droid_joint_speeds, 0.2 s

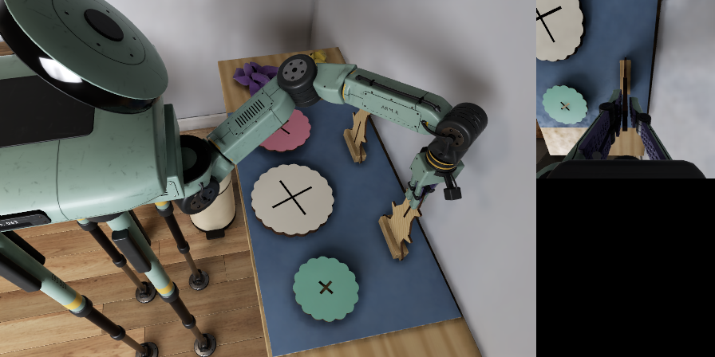R joints -30 116 82 80 -114 -101 -145, 752 -138 235, 0 0 -100, 100 0 0, 12. Torso joints 618. Base. Camera 313 -532 999, 11 55 -82, 98 -19 0

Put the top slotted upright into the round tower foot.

[0.00, 0.00, 0.00, 0.00, 0.00, 0.00, 0.00, 1.00, 0.000, 0.000, 0.000, 0.00]
